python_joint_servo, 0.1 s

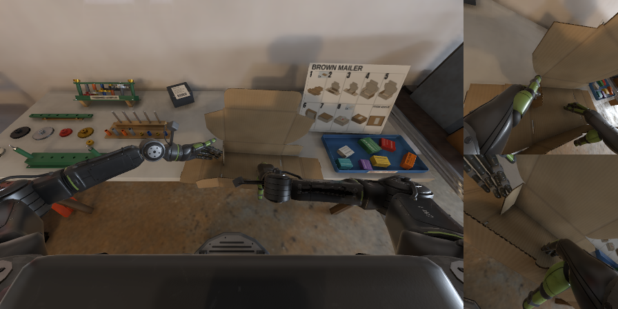R joints 46 40 -85 129 12 -93 91, 358 -110 722, -1 0 -100, 100 -9 -1, 96, tips 15 -12 123, 21 105 124, 4 107 125, -13 107 122, -28 103 103. L joints 47 54 -72 107 92 -31 59, 417 61 793, -33 -85 -41, -89 14 43, 0, tips 56 -104 74, 22 -106 124, 4 -106 125, -13 -107 122, -29 -104 102. Torso joints 339. Base. Head 0 55. Camera 90 1 1297, 57 0 -82, 0 -100 0
right.servo_j([0.802, 0.700, -1.491, 2.255, 0.218, -1.621, 1.582])
right.gripper.move(0.096)
right.move_thumb(0.015, -0.012, 0.123)
right.move_index(0.021, 0.105, 0.124)
right.move_middle(0.004, 0.107, 0.125)
right.move_ring(-0.013, 0.107, 0.122)
right.move_little(-0.028, 0.103, 0.103)
left.servo_j([0.821, 0.934, -1.255, 1.863, 1.601, -0.548, 1.032])
left.gripper.move(0.000)
left.move_thumb(0.056, -0.104, 0.074)
left.move_index(0.022, -0.106, 0.124)
left.move_middle(0.004, -0.106, 0.125)
left.move_ring(-0.013, -0.107, 0.122)
left.move_little(-0.029, -0.104, 0.102)
torso.move(0.339)
base.move(0.000, 0.000, 0.000)
head.move(0.001, 0.960)

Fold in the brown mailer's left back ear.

right.servo_j([0.802, 0.703, -1.484, 2.228, 0.261, -1.590, 1.567])
right.gripper.move(0.095)
right.move_thumb(0.015, -0.012, 0.124)
right.move_index(0.021, 0.105, 0.125)
right.move_middle(0.006, 0.113, 0.125)
right.move_little(-0.028, 0.105, 0.102)
left.servo_j([0.820, 0.903, -1.285, 1.914, 1.360, -0.498, 1.308])
left.gripper.move(0.001)
left.move_index(0.016, -0.111, 0.121)
left.move_ring(-0.013, -0.106, 0.122)
left.move_little(-0.029, -0.104, 0.103)
head.move(0.000, 0.959)
